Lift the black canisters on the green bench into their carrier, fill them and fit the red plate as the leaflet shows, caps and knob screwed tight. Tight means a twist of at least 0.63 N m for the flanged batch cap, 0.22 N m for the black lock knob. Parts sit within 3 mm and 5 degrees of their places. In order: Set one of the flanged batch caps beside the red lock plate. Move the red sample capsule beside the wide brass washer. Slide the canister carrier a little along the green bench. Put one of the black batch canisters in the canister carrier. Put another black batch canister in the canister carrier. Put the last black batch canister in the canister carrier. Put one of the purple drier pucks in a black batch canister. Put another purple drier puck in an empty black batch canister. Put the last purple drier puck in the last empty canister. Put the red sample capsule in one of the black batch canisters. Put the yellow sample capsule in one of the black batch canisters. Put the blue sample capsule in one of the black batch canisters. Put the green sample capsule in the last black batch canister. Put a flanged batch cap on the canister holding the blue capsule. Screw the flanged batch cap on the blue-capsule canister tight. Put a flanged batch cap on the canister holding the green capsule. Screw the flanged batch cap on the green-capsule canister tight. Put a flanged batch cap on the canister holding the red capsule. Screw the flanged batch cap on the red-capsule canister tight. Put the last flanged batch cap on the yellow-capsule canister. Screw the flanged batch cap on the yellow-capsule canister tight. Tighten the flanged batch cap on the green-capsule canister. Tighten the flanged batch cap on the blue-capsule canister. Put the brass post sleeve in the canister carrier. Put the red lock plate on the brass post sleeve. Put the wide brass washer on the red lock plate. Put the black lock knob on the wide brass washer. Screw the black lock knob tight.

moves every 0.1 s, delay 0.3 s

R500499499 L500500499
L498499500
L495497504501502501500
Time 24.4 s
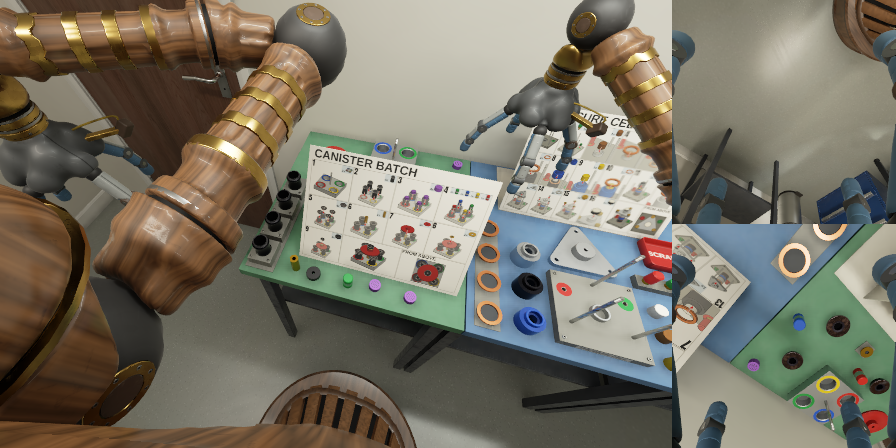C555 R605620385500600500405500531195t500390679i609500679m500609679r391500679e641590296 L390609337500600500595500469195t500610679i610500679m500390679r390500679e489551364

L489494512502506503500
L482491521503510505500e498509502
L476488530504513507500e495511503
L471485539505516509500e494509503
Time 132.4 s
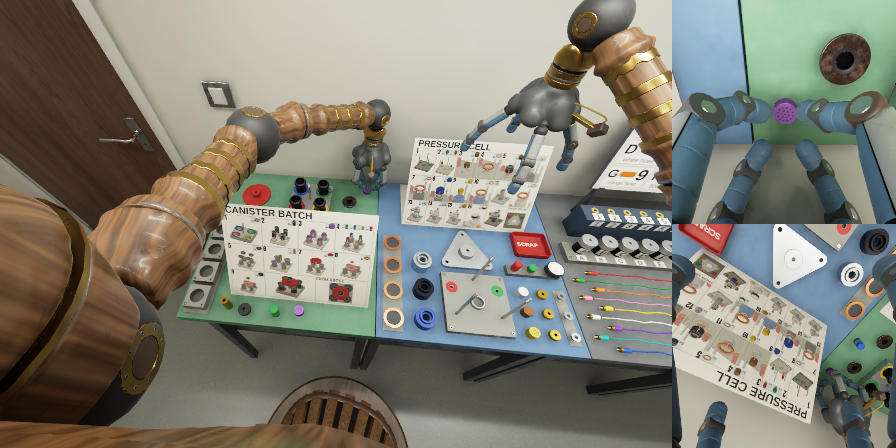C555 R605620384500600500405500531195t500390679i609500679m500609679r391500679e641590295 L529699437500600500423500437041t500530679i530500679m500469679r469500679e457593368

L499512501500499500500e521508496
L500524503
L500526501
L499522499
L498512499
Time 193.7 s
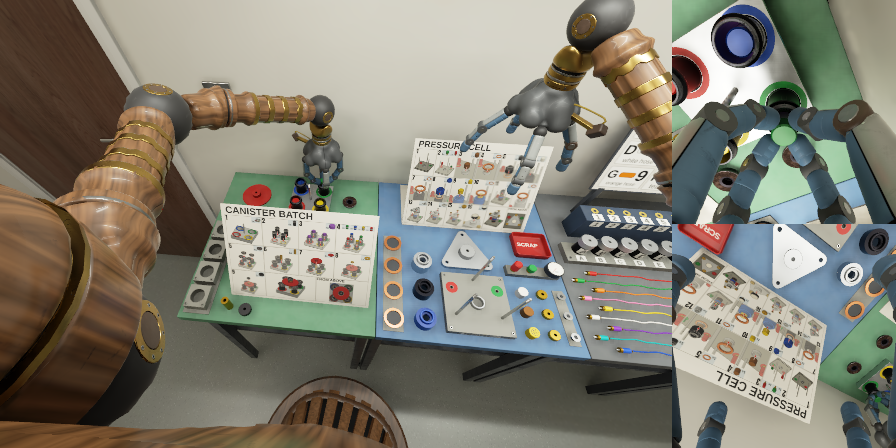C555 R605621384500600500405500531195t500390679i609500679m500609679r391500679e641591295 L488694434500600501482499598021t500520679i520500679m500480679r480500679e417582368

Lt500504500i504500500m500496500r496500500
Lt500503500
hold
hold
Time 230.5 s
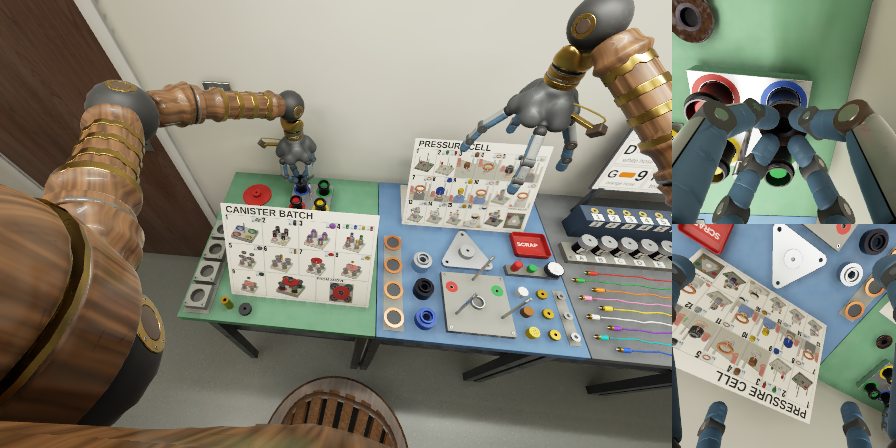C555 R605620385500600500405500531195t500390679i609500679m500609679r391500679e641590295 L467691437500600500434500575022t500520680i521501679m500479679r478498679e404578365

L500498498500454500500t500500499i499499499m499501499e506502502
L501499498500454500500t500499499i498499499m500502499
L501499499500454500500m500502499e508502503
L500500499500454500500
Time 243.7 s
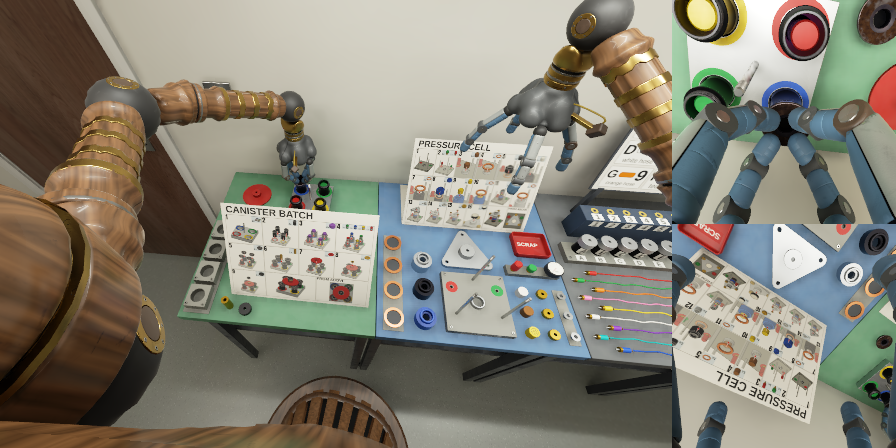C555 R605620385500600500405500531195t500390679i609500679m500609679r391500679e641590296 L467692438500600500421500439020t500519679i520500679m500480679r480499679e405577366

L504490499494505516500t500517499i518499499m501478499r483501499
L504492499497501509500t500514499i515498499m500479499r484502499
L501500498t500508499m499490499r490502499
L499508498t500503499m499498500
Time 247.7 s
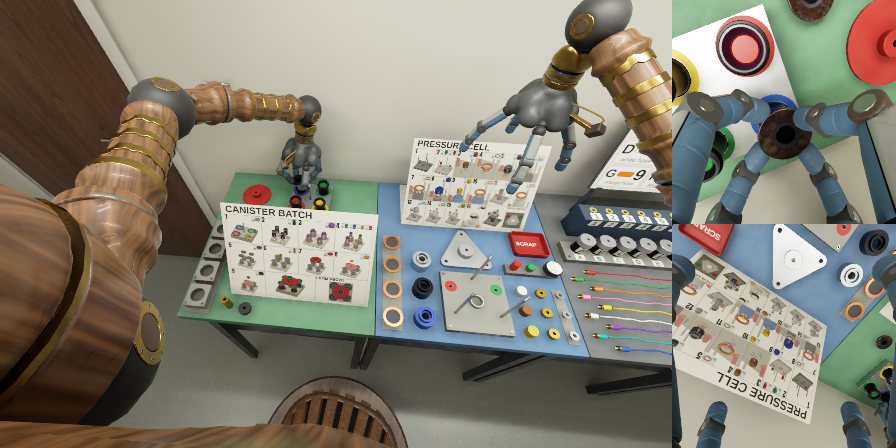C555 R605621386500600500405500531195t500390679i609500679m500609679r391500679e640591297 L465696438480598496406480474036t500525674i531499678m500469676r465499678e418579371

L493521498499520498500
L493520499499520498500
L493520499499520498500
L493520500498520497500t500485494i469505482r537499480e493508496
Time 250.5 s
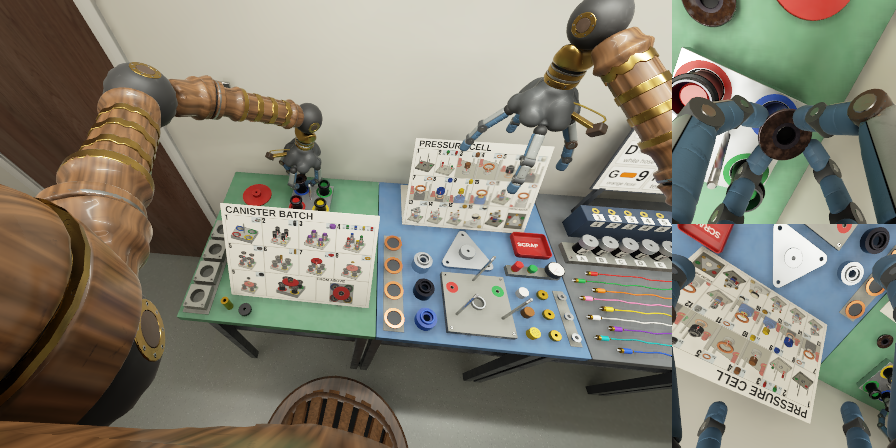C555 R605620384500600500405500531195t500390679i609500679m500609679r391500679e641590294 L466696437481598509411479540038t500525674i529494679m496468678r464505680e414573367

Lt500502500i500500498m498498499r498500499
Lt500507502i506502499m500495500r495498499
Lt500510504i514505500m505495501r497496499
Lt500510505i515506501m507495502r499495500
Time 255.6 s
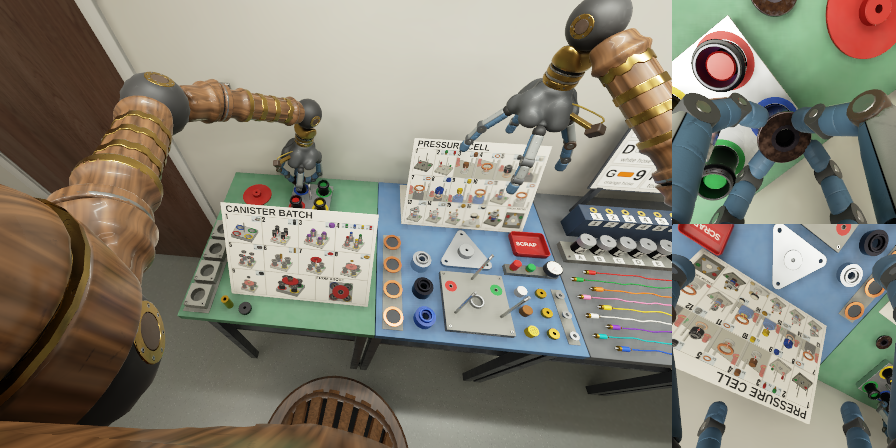C555 R605620386500600500405500531195t500390679i609500679m500609679r391500679e640591298 L464696439479598502402479504037t500523673i529495676m492467676r464506678e416577371

L495521498499511498500
L496520498498510498500
L496520499498509497500
L496520499498509497500
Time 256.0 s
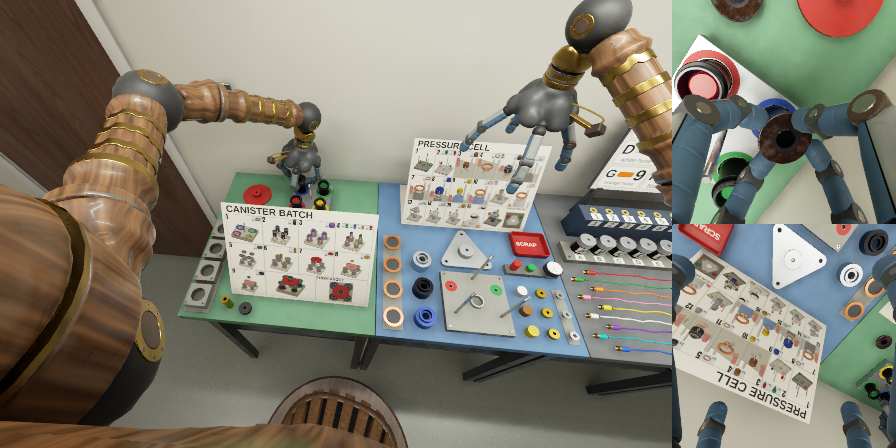C555 R605620386500600500405500531195t500390679i609500679m500609679r391500679e640591298 L464697439480598507406479526037t500523672i528494676m490467676r464507678e414576370

L496520498498509498500
L497520499498509498500
L497520499498509497500
L497520499498509497500
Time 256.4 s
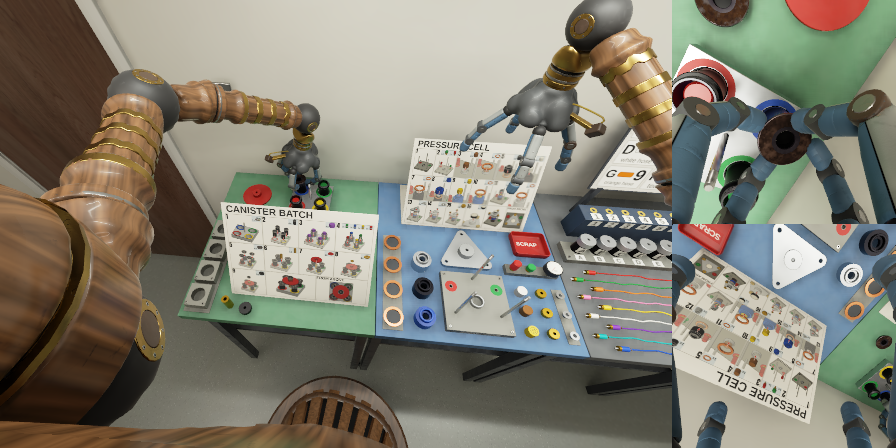C555 R605620386500600500405500531195t500390679i609500679m500609679r391500679e640591298 L464697439480598509409479535036t500523672i528491675m488467675r464509678e413575370

L497520499498509498500e501511499
L498520499497509498500e501509498
L498519499497510497500
L498519498497510497500
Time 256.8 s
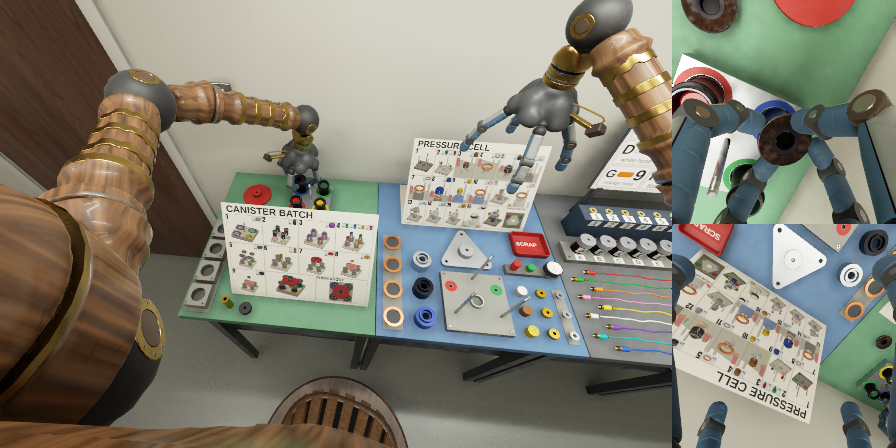C555 R605620386500600500405500531195t500390679i609500679m500609679r391500679e640591298 L464697439481598511412478543036t500522671i527489675m486467675r465510678e412575370

L498519498497510498500
L499519498497510498500
L499519498497510497500
L498519498497510497500
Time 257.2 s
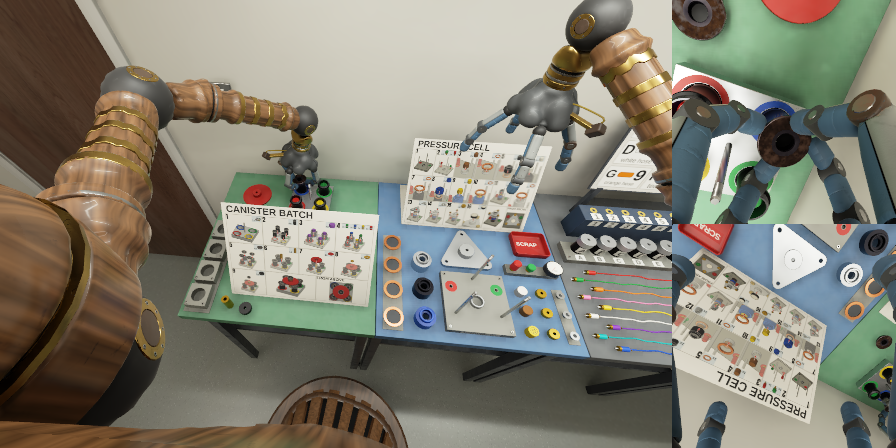C555 R605620386500600500405500531195t500390679i609500679m500609679r391500679e641591297 L464697439482598512417478551036t500521671i526490675m483466675r465511678e411574370

L498519498497509498500
hold
L498519497497504498500
hold
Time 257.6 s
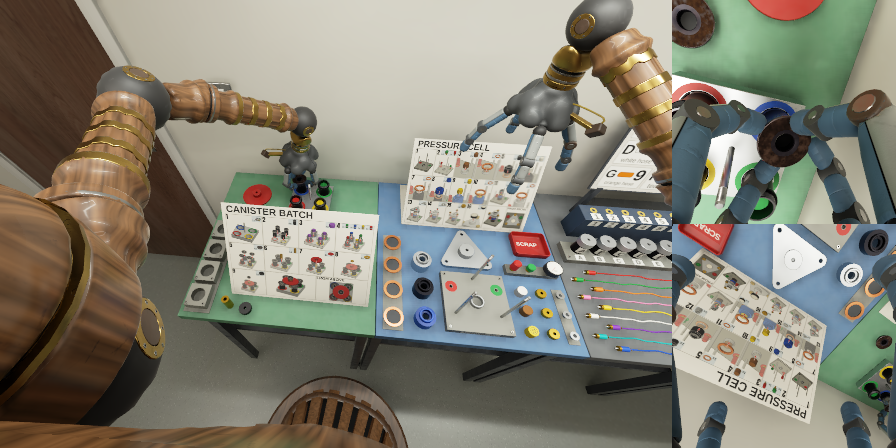C555 R605620386500600500405500531195t500390679i609500679m500609679r391500679e641591297 L464697440483598514422478559036t500521671i526490675m484466675r465511678e410574369

hold
L502512496497495498500
L505506495497488498500
L508500495497486498500e511504503
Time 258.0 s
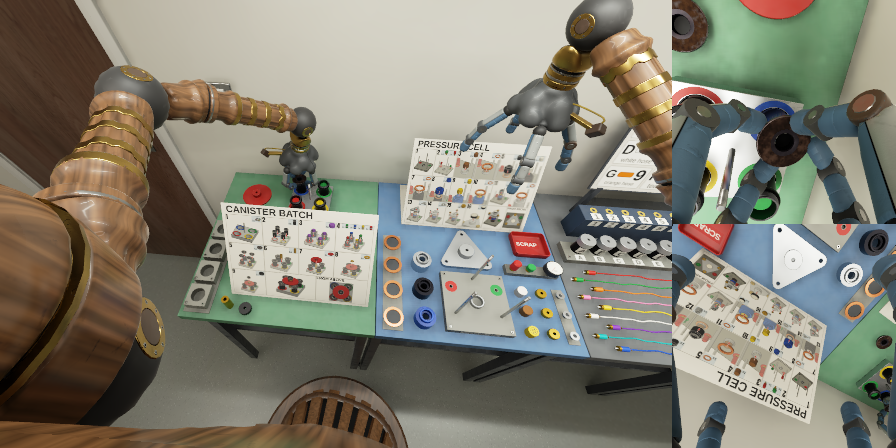C555 R605620386500600500405500531195t500390679i609500679m500609679r391500679e641591297 L464697440484597515424478561036t500521671i527491675m485466675r465511678e410574369

L509495494497486498500t500491497i478504488m508523490r525495488e511501503
L508494494498491498500t500496498i490499496m500508497r508498497
Lt500499498i497496498m496499499r498501500
Lt500500499i497496498m496499499r497500500
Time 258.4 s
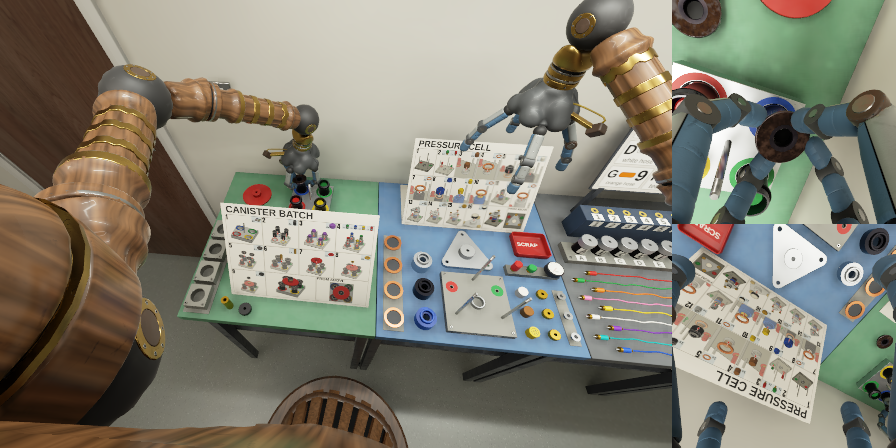C555 R605620385500600500405500531195t500390679i609500679m500609679r391500679e641590295 L466696438482598511414479547037t500523673i532497679m493467677r468509678e413572368

Lt500502499i498498498m497499498r497500500
Lt500502500i500499499m499500499r498500500
Lt500506501i505501499m501496500r495498500
Lt500510504i509504500m506495501r495494500
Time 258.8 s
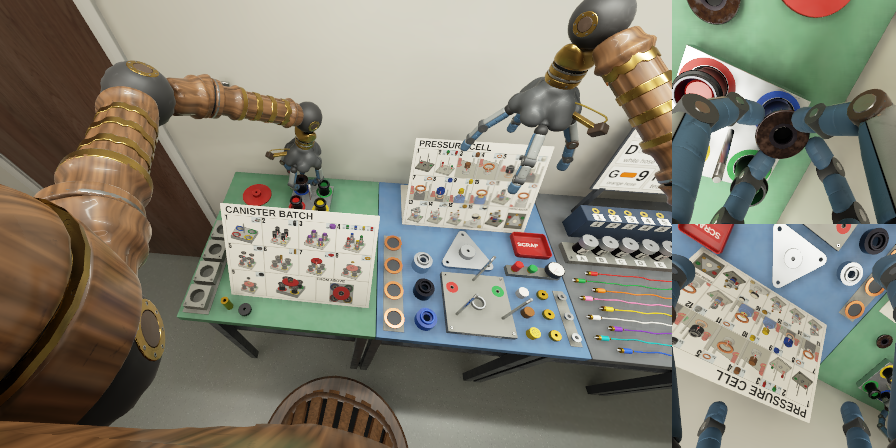C555 R605620384500600500405500531195t500390679i609500679m500609679r391500679e641590295 L467695436482598509412480543042t500525673i533494678m489463677r464510678e413572368

Lt500512505i510505501m508496502r496493501
Lt500509504i505505501m508498502r498494501
L500498499500497500500t500506502r499496500
L500494499500479500500t500503501m503500500
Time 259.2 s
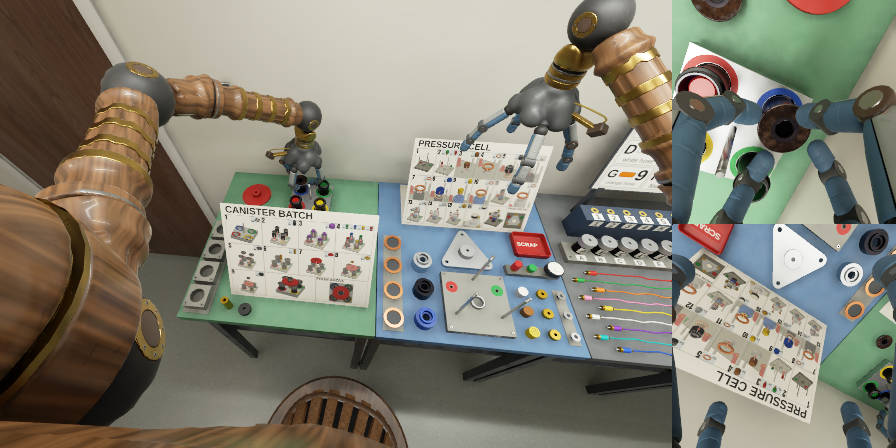C555 R605620385500600500405500531195t500390679i609500679m500609679r391500679e641590295 L467695437483598509412481543053t500533675i539496678m493460677r460506678e413572368

L500491500500460500500t500502501e517507504
L500496501500452500500m501500500r500499500e520511504
L501502501500455500500e521515504
L500506499500472500500
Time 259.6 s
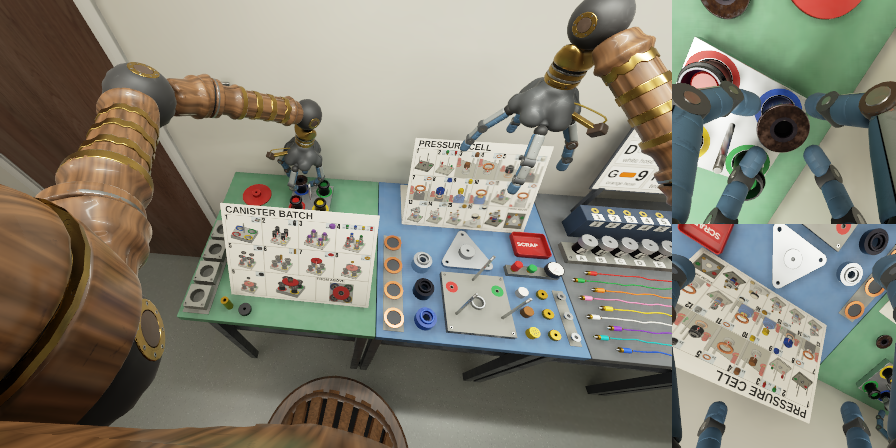C555 R605620385500600500405500531195t500390679i609500679m500609679r391500679e641590295 L467693437482598504404481521062t500540678i542500678m499459679r459501678e415573369

L499505499t500497500i499500500m500502500r502500500
Lt500495500i496500500m500505500r504500500
Lt500495500r504500500
Lt500495500i496500500m500505500r504500500
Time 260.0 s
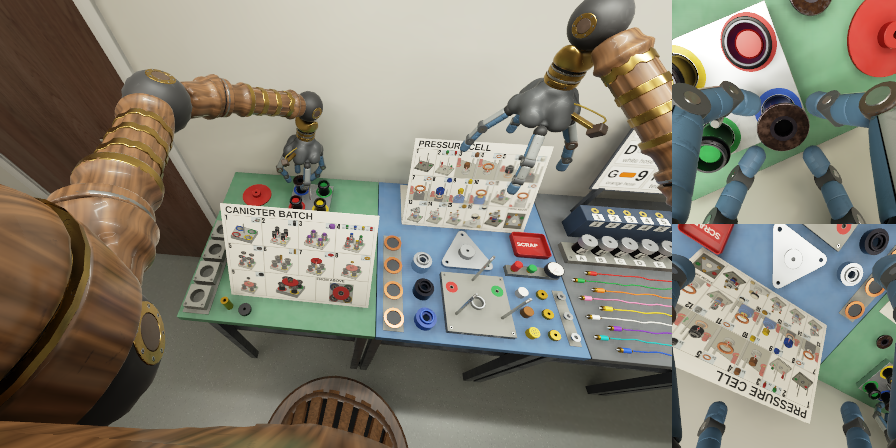C555 R605620384500600500405500531195t500390679i609500679m500609679r391500679e641590295 L467695437482598494407481469063t500541679i542500678m500459679r458500679e418577369

Lt500495500i496500500m500505500r504500500
Lt500495500m500505500r504500500
L500500499t500495500i496500500m500499500r504500500
Lt500500499i496500501r499500500
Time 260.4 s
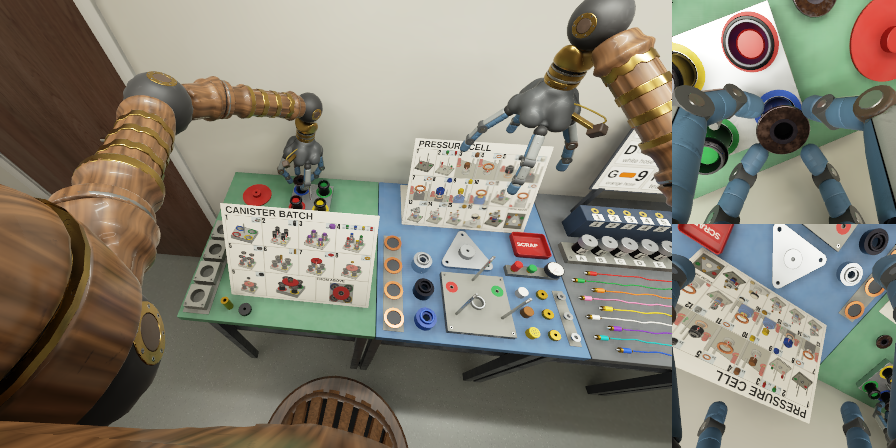C555 R605620384500600500405500531195t500390679i609500679m500609679r391500679e641591295 L467695437482598495407481470052t500535679i538500678m500464679r463500679e419577369

Lt500499499i499500500m500503499r501500499
Lt500490496i488500494m500517494r514500494
Lt500481492i475500487m500529487r527500487
Lt500477488i468500482m500535481r534499482
hold
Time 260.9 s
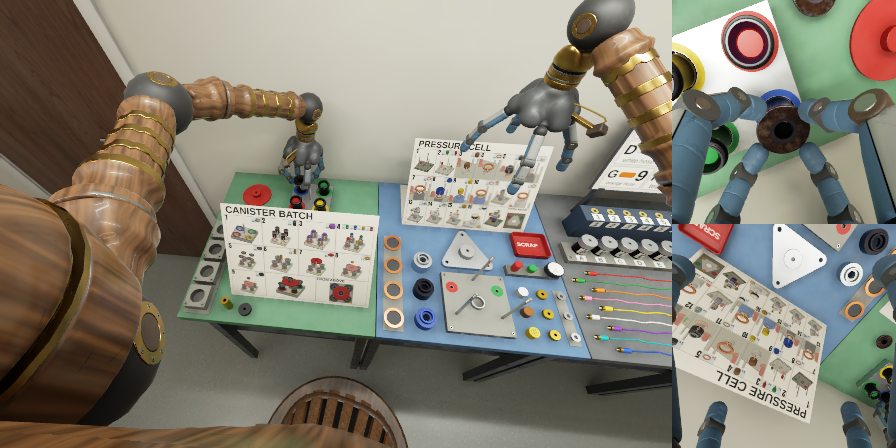C555 R605620385500600500405500531195t500390679i609500679m500609679r391500679e641591295 L467695437482598495406481470047t500531678i535500679m500465679r464500679e419577369

L500500498
Li472498486m500532482r528498485
Lt500481489i474498486r528498485
L497505497
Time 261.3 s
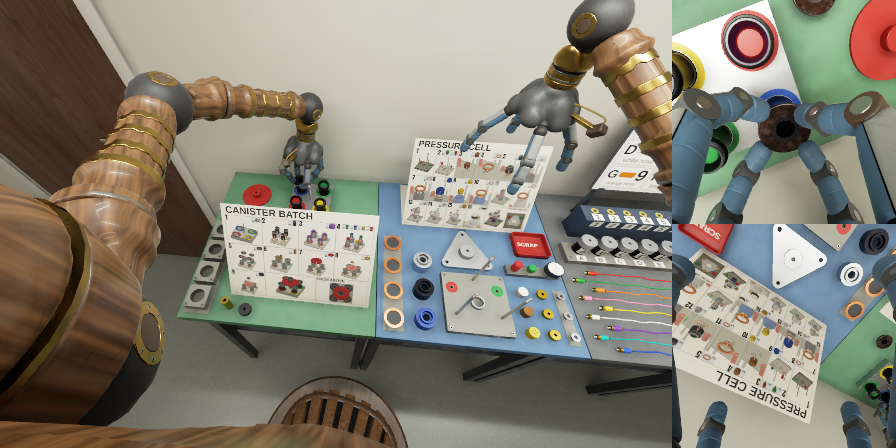C555 R605620385500600500405500531195t500390679i609500679m500609679r391500679e641591295 L467694437482598495406481470038t500527677i529502675m500469678r471502676e419577369

L495509497
L493513496
L492518495
L490522495
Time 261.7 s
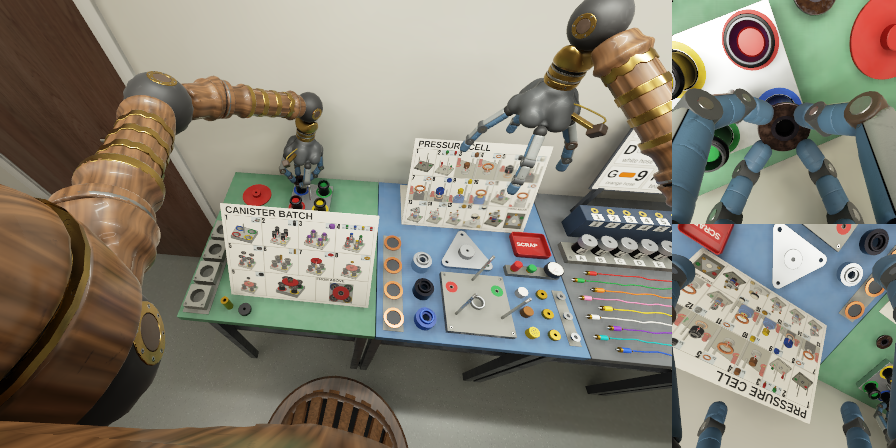C555 R605620385500600500405500531195t500390679i609500679m500609679r391500679e641591295 L467695438482598495406482470038t500527677i529502675m500469678r471502676e418577370

L488526494
L488528494
hold
hold
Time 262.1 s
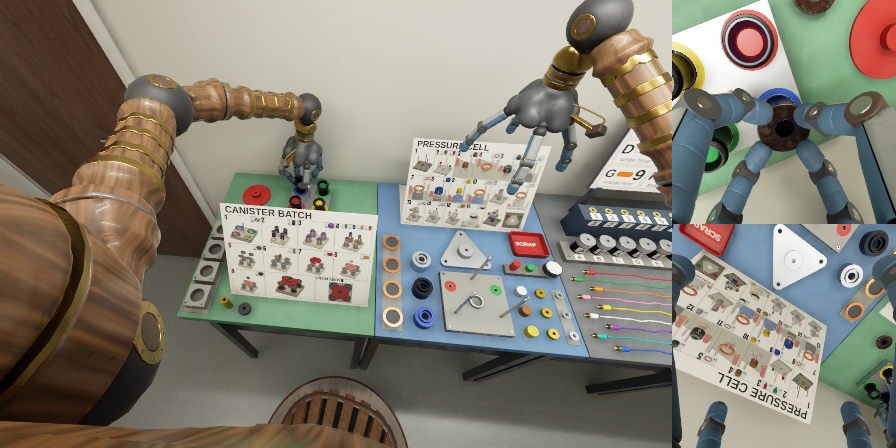C555 R605621386500600500405500531195t500390679i609500679m500609679r391500679e640591297 L466695439482598496406482470038t500526677i529502674m500468678r471502676e417579371

L489527494498508500500
L488527494498516501500e502511499
L488527495499518501500
L487527496499519501500
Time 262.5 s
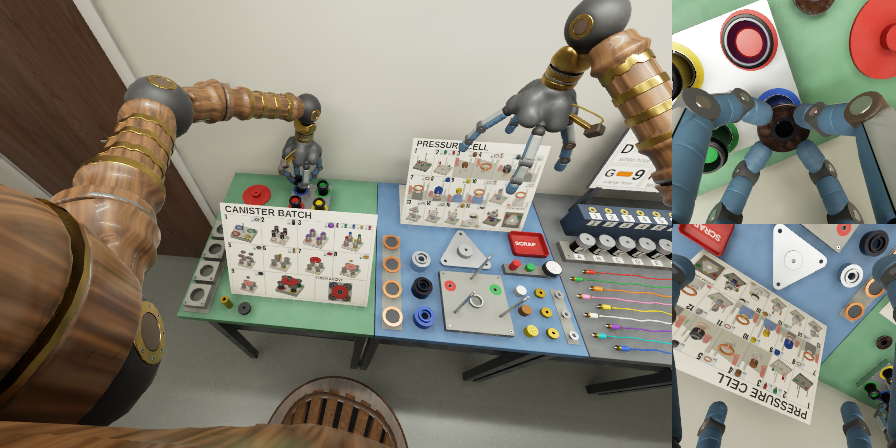C555 R605621386500600500405500531195t500390679i609500679m500609679r391500679e639591298 L466695439482598497405482474039t500526677i529501674m498468678r470503675e417579371

L487527497499520501500
L487526498499520501500
L487526498499519500500i476506491e497509498
L488526499499519500500
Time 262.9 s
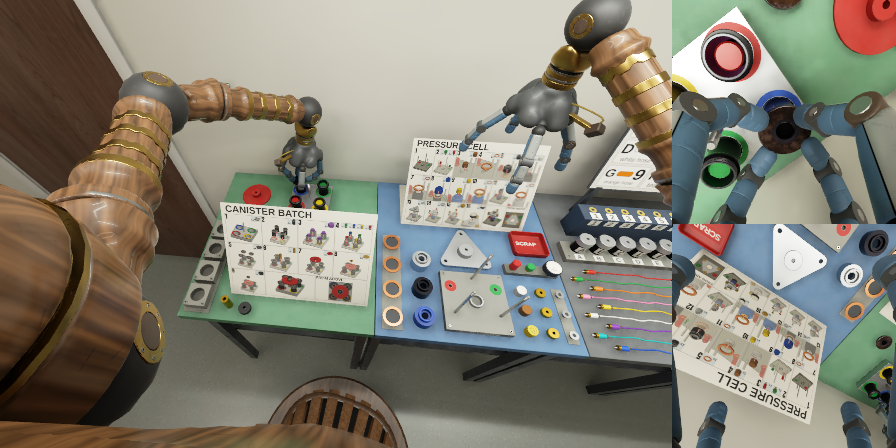C555 R605620386500600500405500531195t500390679i609500679m500609679r391500679e639591298 L466695439481598502402481502038t500526676i528494671m490468677r470509675e415577371

L488525499499520501500
L489525500499520501500
L489525500499520501500
L489525500499520501500
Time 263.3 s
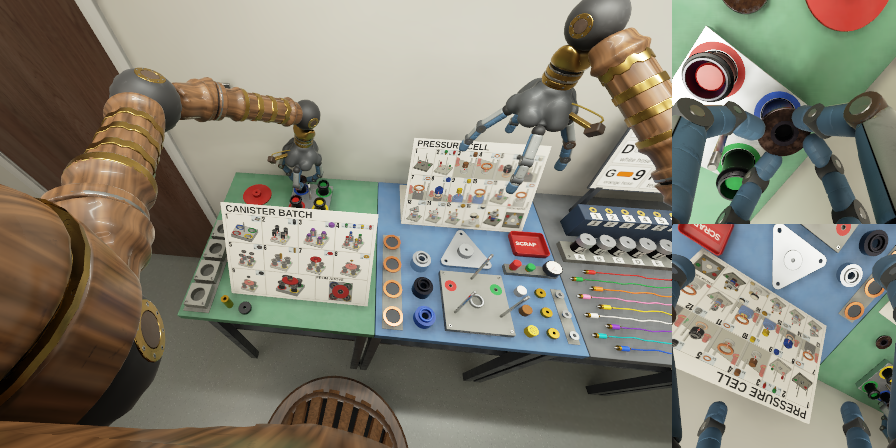C555 R605620386500600500405500531195t500390679i609500679m500609679r391500679e640591298 L465695439483598507406481529036t500524675i525487669m485468677r472513675e413575371

L489525501500520500500e496511498
L490525501500519500500i481516494e497509498
L491524501499513500500
L492524500
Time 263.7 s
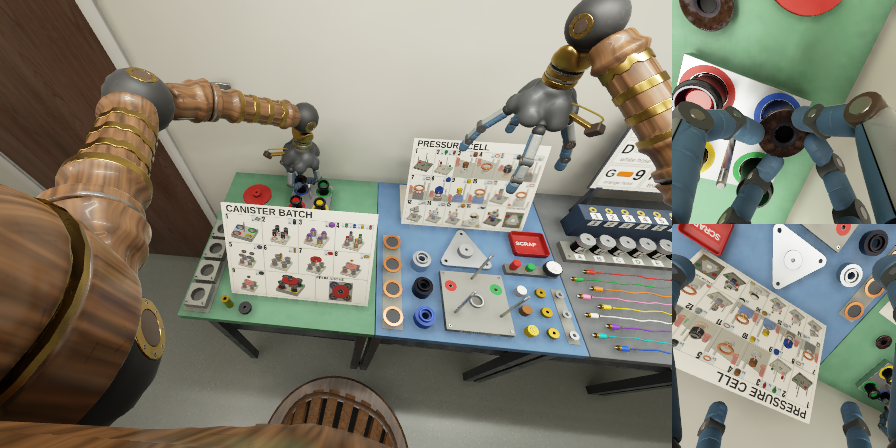C555 R605620386500600500405500531195t500390679i609500679m500609679r391500679e640590298 L465695439485598511418481554035t500523674i522482668m481469676r474515674e410574370

hold
hold
L492524500500505500500
L492524500500509500500
L492524501499510500500t500486493i484519497
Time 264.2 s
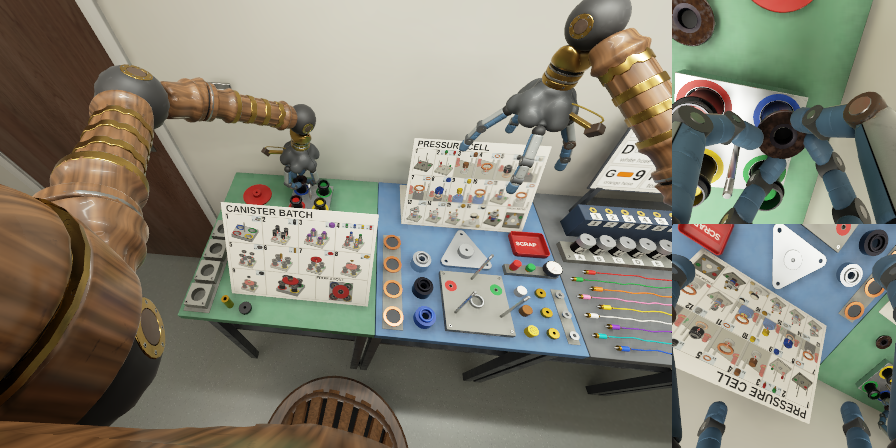C555 R605620386500600500405500531195t500390679i609500679m500609679r391500679e640591298 L465696439486598513424481562034t500522674i521481667m479469676r474515674e409573370

L492524501499510500500
L493524501500507500500
hold
hold
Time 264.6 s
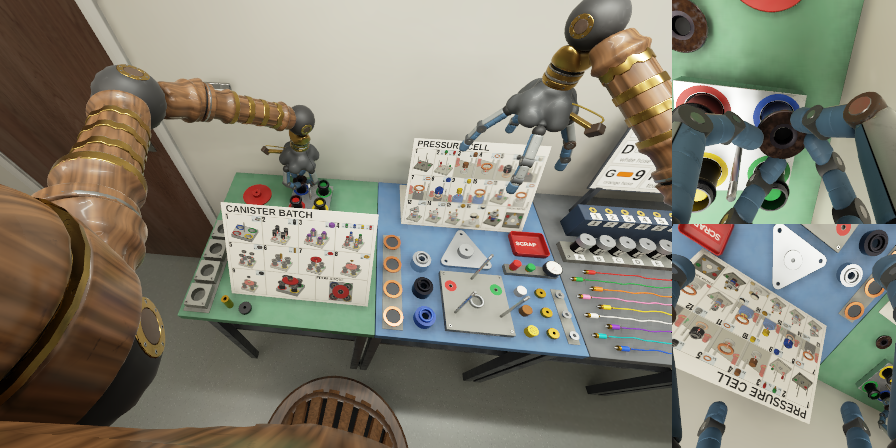C555 R605620386500600500405500531195t500390679i609500679m500609679r391500679e640591298 L465696440487598514431481570034t500522674i521480667m479469676r475515674e408573369

hold
hold
hold
hold
hold
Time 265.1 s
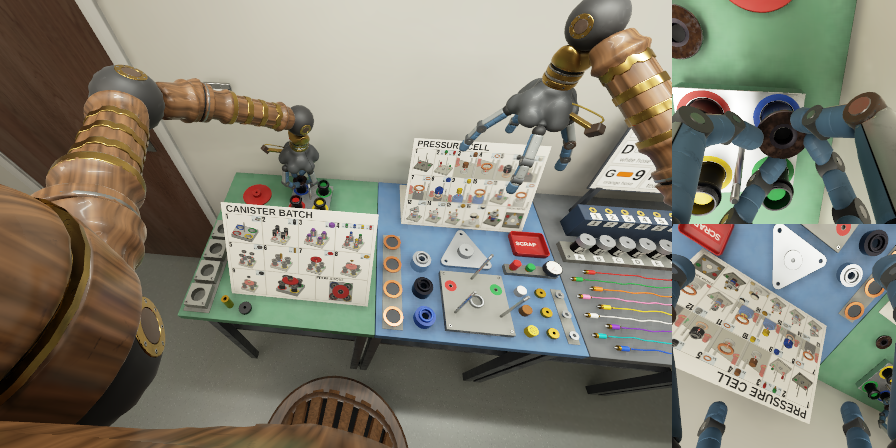C555 R605620386500600500405500531195t500390679i609500679m500609679r391500679e640591298 L465696440488598515434481572034t500522674i521481667m479469676r475515674e407573369

hold
L496518499500494500500
L500511498500487500500
L503505498500485500500e512503504
L504500498501485500500i482514494m515531483r523488486e512499504
L502500498502491500500t500492495i487512497m512523488r515488491
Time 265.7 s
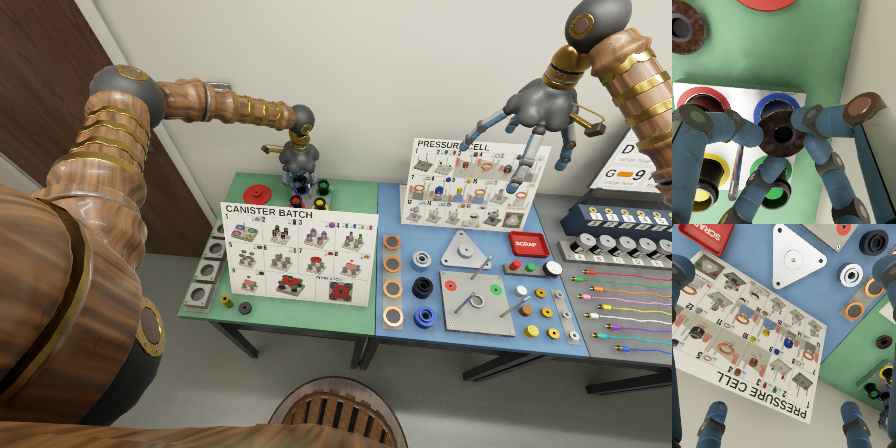C555 R605620386500600500405500531195t500390679i609500679m500609679r391500679e640590297 L466695439486598512427481566035t500523675i523484669m482469676r475515675e409573369

Lt500506500i502510502m510506497r498489499
Lt500516502i514509505m509491501r484489503
Lt500517503i516507505m507488502r481489505
Li516505505m506488501r482491504
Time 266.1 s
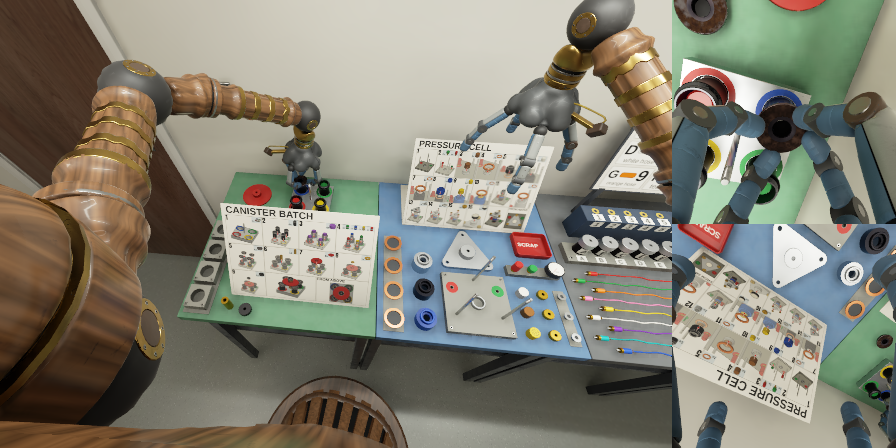C555 R605620385500600500405500531195t500390679i609500679m500609679r391500679e641590295 L467694436484598509419482556037t500526676i527490674m490469677r476514674e412572368

Lt500504501i516506505m504494501r492495502
Li511505504m503499500r499498500
L500499498500497500500t500499500i500501500
L500494499500483500500i496499499m500501500
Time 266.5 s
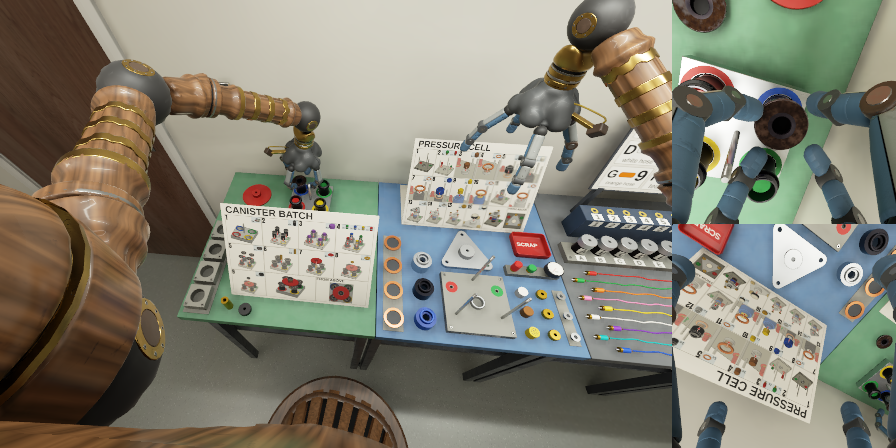C555 R605620385500600500405500531195t500390679i609500679m500609679r391500679e641590295 L467695437484598511419481555066t500543679i543500679m500457679r456500679e411572368

L501490500501468500500i495498499r501500500
L501492500500462500500e517506504
L501498500500461500500e519508504
L500502500500461500500
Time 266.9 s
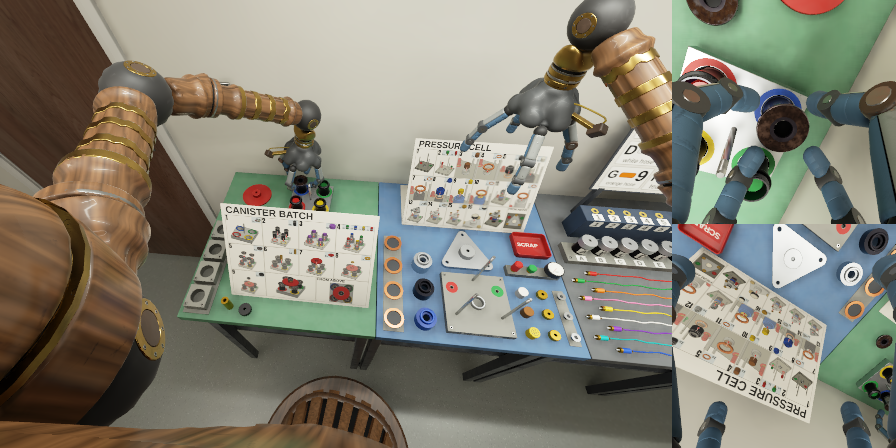C555 R605620385500600500405500531195t500390679i609500679m500609679r391500679e641590295 L467693437482598507407481532064t500542679i543501679m500458679r458500679e413572368

L500505500500465500500
L499506500500479500500
L500505498500493500500t500497500i497500500m500502500r502500500
L500502498t500495500i495500500m500504500r505500500
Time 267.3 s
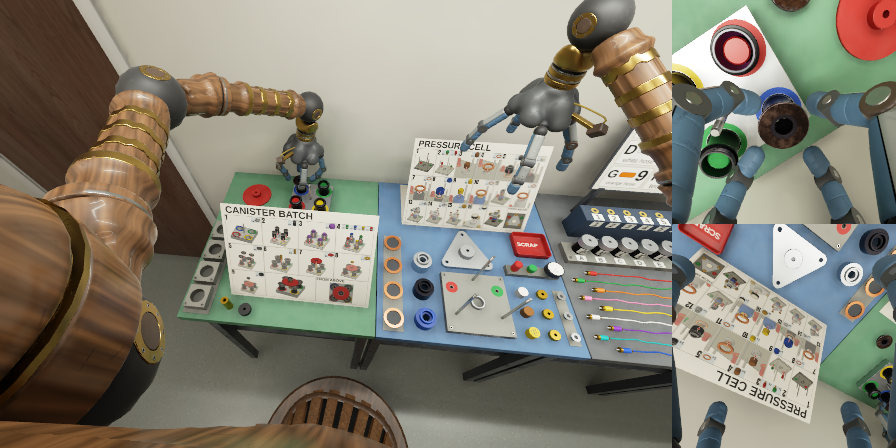C555 R605620385500600500405500531195t500390679i609500679m500609679r391500679e641590295 L467693437482598496405481476064t500542679i542500679m500458679r458500679e418576369

Lt500495500i494500500m500504500
Lt500495500i494500500m500504500r505500500
Lt500495500i494500500m500504500r505500500
Lt500495500i494500500m500504500r505500500
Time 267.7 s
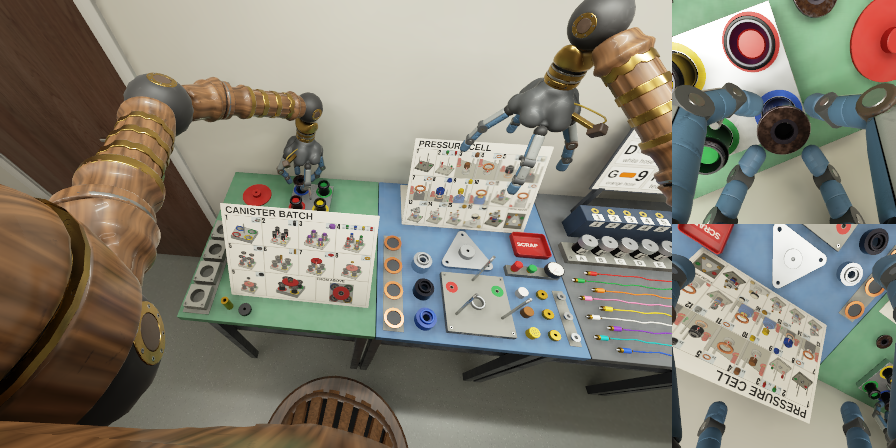C555 R605620384500600500405500531195t500390679i609500679m500609679r391500679e641590295 L467695437482598494407481469057t500537679i538500679m500461679r462500679e418578369

Lt500495500i499500500m500505500r499500500
Lt500497500m499500500r499500499
Lt500492496i485500493m500512495r515500494
L500500499t500483491i472500486m500525487r529500487
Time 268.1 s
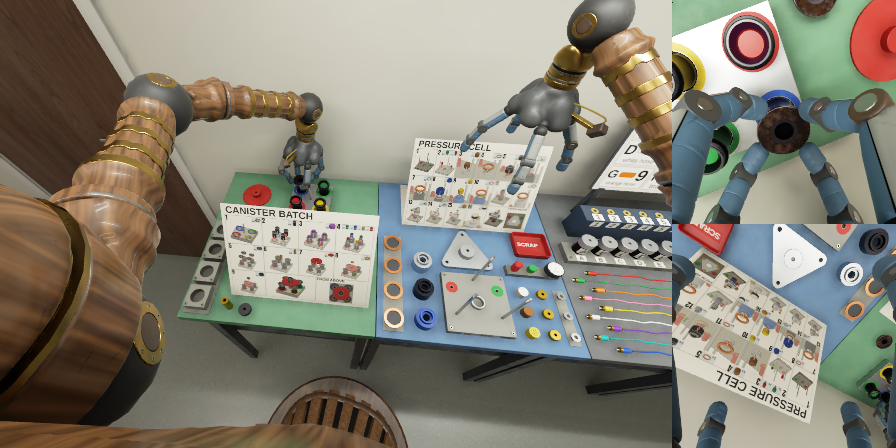C555 R605620384500600500405500531195t500390679i609500679m500609679r391500679e641590295 L467695437482598494407481470048t500532679i534500680m500464679r463500679e418578369

Lt500478487i464500479m500535480r537500480
Lm500531482r534499481
Li466498481m500530484
Lt500481489r532498483
Lt500482489i473497485m500530483
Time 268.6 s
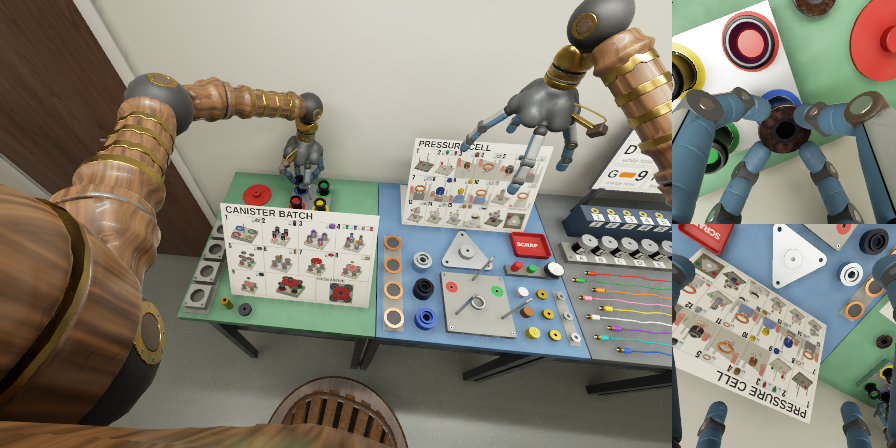C555 R605620385500600500405500531195t500390679i609500679m500609679r391500679e641591295 L467695437482598495407481470039t500527677i532502678m500468677r467502678e419578369

Lm499530483
hold
hold
L497506498e509505502
L495510497
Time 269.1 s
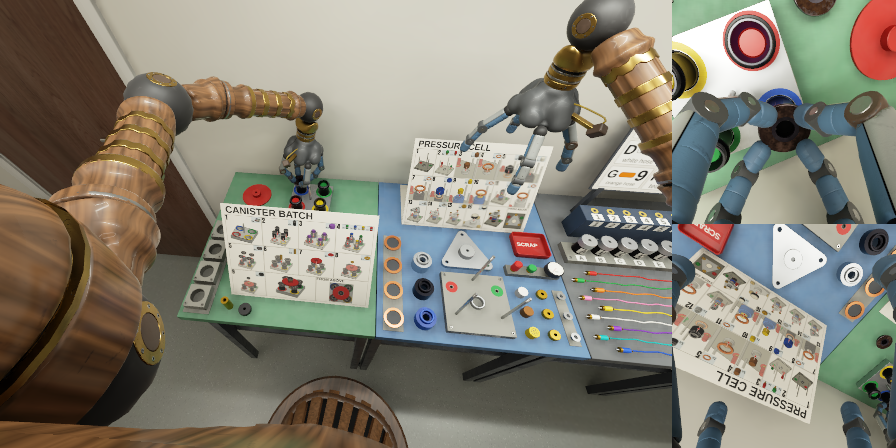C555 R605620385500600500405500531195t500390679i609500679m500609679r391500679e641591295 L467694437482598495407481470039t500526677i525503675m501468677r471502676e418577369

L493515496
L491519496
L489523495
L489527495
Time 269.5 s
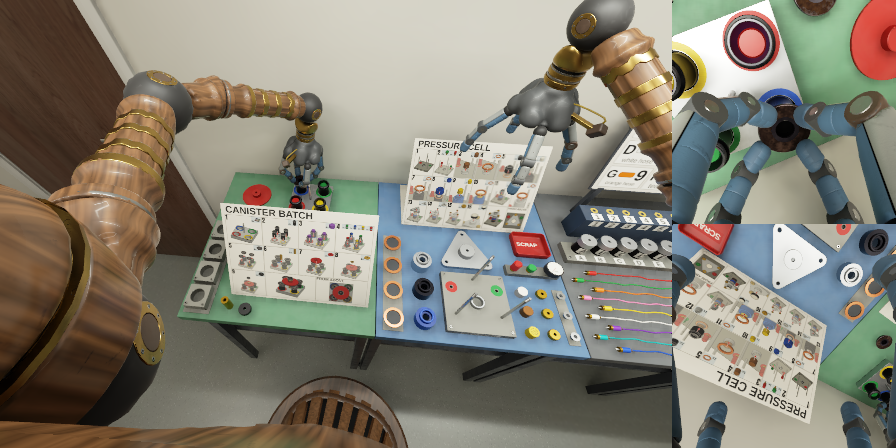C555 R605620385500600500405500531195t500390679i609500679m500609679r391500679e640591296 L467695438482598496406482470039t500526676i524502675m501468677r471502676e418577370

L489528495
Li480497489r527498486
hold
hold
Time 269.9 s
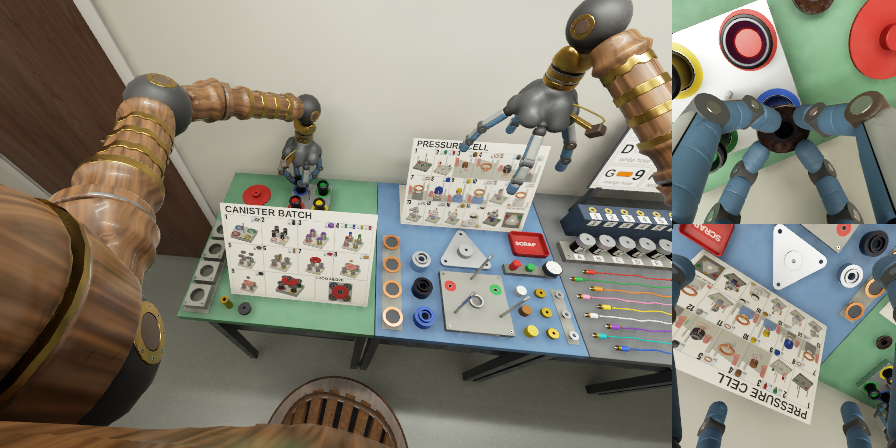C555 R605621386500600500405500531195t500390679i609500679m500609679r391500679e640591298 L465695439482598497406482470039t500526676i520503672m501468677r472502675e417578371

L489527494498507501500
L489527494498515501500
L489526495497518501500
L488526496497518500500e500512498
